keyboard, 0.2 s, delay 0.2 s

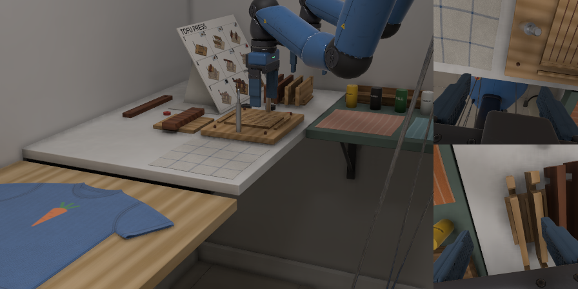R 298 389 1935, 0 100 0, -92 0 40, 94. L 117 376 1509, 0 100 0, 47 0 88, 94. Base. Camera 506, 0 32 95, 100 1 0

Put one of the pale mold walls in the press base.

B 1 -4 0.2
